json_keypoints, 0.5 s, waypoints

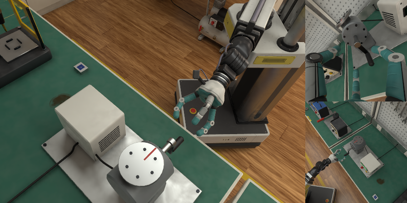R 431 564 169, 62 73 -29, 5 -41 -91, 85, tips 0 -51 147, 44 25 147, -44 25 147. Camera 596 919 785, -7 -57 -82, -100 5 5
{"arm": {"points": [356.9, 476.5, 204.7, 428.4, 585.5, 217.2, 433.4, 542.8, 121.7], "thumb": [0.0, -50.5, 146.8], "index": [43.5, 25.2, 146.8], "middle": [-43.5, 25.1, 146.6]}}

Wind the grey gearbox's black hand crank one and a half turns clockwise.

{"arm": {"points": [356.5, 476.0, 116.7, 427.9, 584.8, 131.4, 434.0, 543.1, 35.1], "thumb": [0.0, -50.3, 146.8], "index": [44.2, 25.2, 146.8], "middle": [-44.1, 25.1, 146.7]}}
